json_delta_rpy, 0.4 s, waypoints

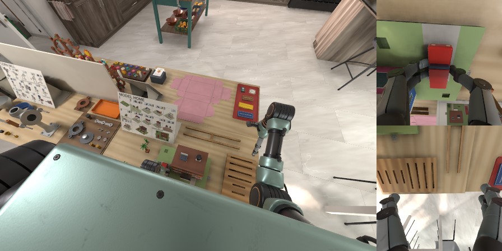R 506 -223 243, -1 0 -100, 100 4 -1, 126, tips 0 -86 139, 12 84 140, -12 85 140. L 245 230 27, 18 0 -98, -1 100 -1, 35, tips 0 26 145, 12 -26 146, -12 -26 146. Base. Camera 117 20 888, 49 15 -86, 30 -96 0

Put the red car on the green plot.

{"right": {"position": {"x": -0.1, "y": 0.2, "z": 0.0}, "thumb": {"thumb_x": 0.0, "thumb_y": -0.5, "thumb_z": -0.3}, "index": {"index_x": 0.0, "index_y": 0.1, "index_z": -0.1}, "middle": {"middle_x": 0.0, "middle_y": -0.9, "middle_z": -0.1}}, "left": {"position": {"x": -0.9, "y": -0.1, "z": -1.4}, "rotation": {"roll": 0.1, "pitch": 0.1, "yaw": 0.0}, "grip": 0.35, "thumb": {"thumb_x": 0.0, "thumb_y": 5.5, "thumb_z": 0.2}, "index": {"index_x": 0.0, "index_y": -5.5, "index_z": 0.1}, "middle": {"middle_x": 0.0, "middle_y": -5.5, "middle_z": 0.2}}}
